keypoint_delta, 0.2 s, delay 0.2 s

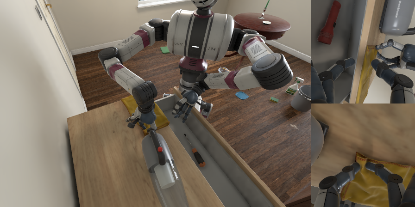R -43 625 429, -2 100 1, -81 -2 59, 9, tips 0 -15 144, 23 100 131, 0 12 146, -23 101 131. L 104 623 519, -68 42 -60, -32 -91 -28, 32, tips 0 25 145, 23 -102 130, 0 -24 147, -23 -103 129. Camera 826, 0 73 69, 100 0 0

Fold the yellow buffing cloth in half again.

R500475500515500490486499510t500490501i500503498m500511501r500502498 L500500500502504501499496499t500500500i500499499m500500500r500500500
